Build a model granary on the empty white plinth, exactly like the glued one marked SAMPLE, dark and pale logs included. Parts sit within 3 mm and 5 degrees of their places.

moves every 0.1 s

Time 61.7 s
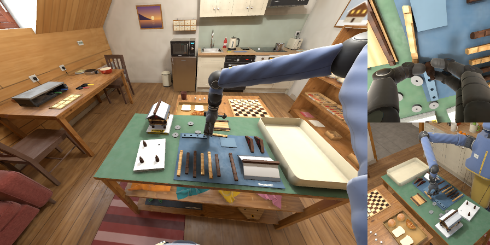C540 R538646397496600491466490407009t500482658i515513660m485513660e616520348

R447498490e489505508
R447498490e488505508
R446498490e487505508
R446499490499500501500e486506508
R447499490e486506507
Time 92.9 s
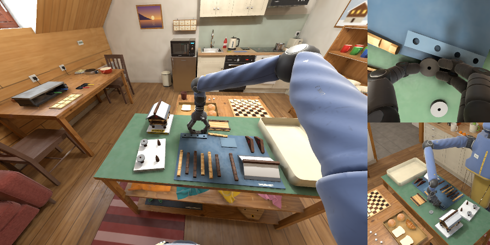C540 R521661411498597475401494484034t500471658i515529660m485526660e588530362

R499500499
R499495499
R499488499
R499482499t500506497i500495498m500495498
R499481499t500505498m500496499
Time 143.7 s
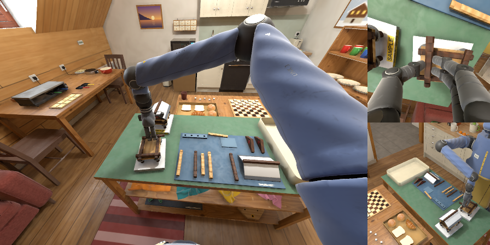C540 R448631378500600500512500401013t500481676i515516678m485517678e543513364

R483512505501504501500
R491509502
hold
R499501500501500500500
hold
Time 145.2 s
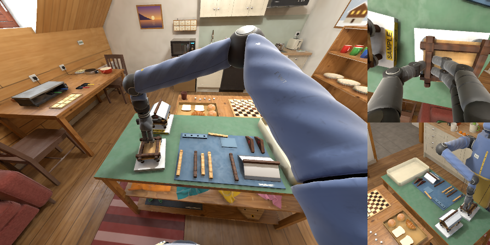C540 R443639380497600504509505400011t500482676i515516677m485516678e541518365

hold
Rt500508497i500494498m500493497
Rt500503499i500498500m500498500
Rt500500499i500501500m500501500
Rt500499500i500502500m500502500
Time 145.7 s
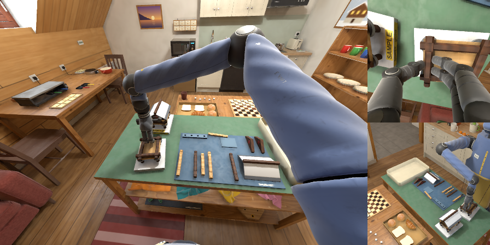C540 R443638380497600504508505400015t500479677i515516678m485517678e541518365

R499502500t500498500i500504500m500503500
Rt500498500i500504500m500504500
hold
Ri500503500m500504500
Ri500503501
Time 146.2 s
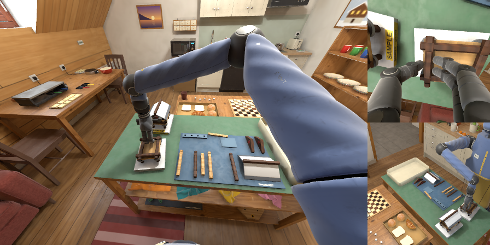C540 R443639380497600504509505400021t500477677i515519677m485520677e541518365

Ri500503501
Ri500503501m500502501
Ri500504501
R499499500
R501490499
R505482498500501500500i500501501
R518482494i500499500e545483496
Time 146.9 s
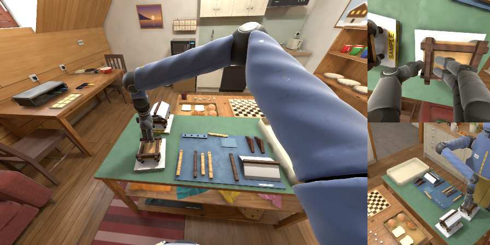C540 R445634379497600504508505400023t500477677i515523678m485522678e543516364

R533487489499502499500i500499500
R544493486499503499500
R549500485499503500500
R550504484499503500500
R549506484499504499500e571500489
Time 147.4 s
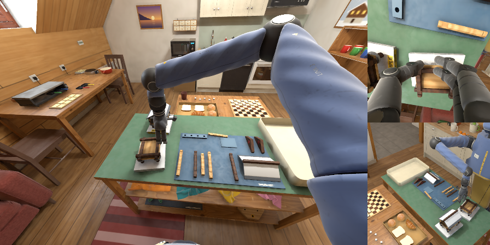C540 R465631373497600504504504400023t500477677i515522678m485522678e566512363

R548507484499503499500e569499486
R548507484499503499500
R548507484498503499500
R549508484498503499500
R549508484499503499500
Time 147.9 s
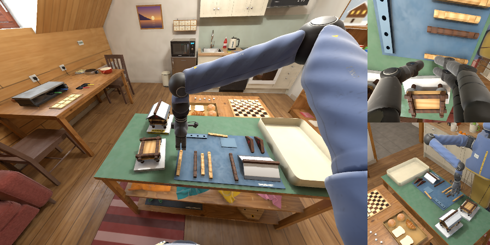C540 R494635364498600503497503400023t500477677i515522678m485522678e591513357

R548508484499503499500e570507473
R548508484499503499500e570506469
R548508484499503499500e571509466
R549508484499504499500e572513463
R549508484499504499500e572513459
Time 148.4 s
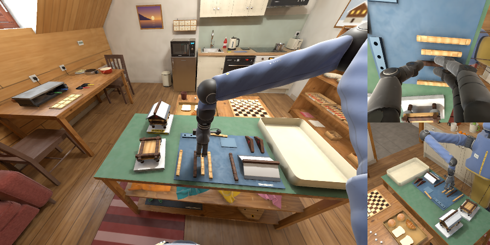C540 R519639356498600502492502400023t500477677i515522678m485522678e616516347

R548508484499503499500e570514456
R548508484499503499500e570515452
R548509484499503499500e569517448
R547510484499503499500e566518445
R541509486500503499500
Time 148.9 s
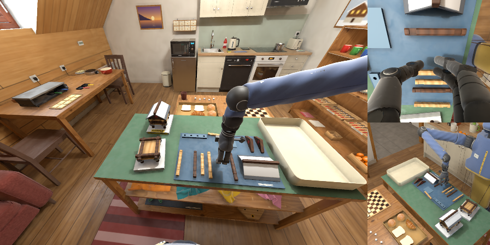C540 R548644347499600501485501401023t500477677i515522678m485522678e641520330

R536509487500502499500
R528510491
R520510493499501499500
R509506496
hold
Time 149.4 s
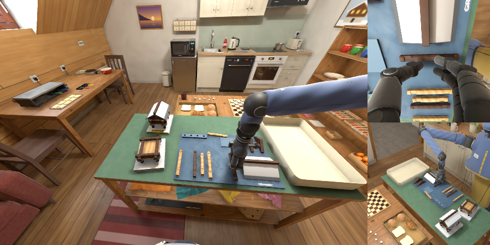C540 R561648343499600500483500402023t500477677i515522678m485522678e653525319

hold
hold
hold
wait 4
Rt500495501i500505501m500505501
Rt500470505i500529505m500529505
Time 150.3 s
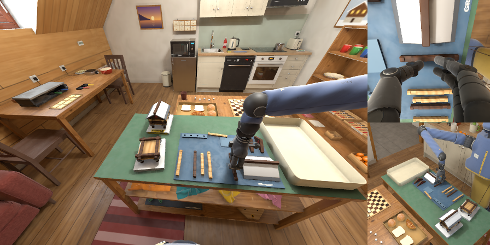C540 R562648343500600500483500402025t500476677i515523678m485523678e653525319

Rt500438499i500557500m500562499
Rt500424486i500578487m500582484
Rt500435475i500569477m500561482
Rt500462479i500543480m500539481
Rt500483488m500517489
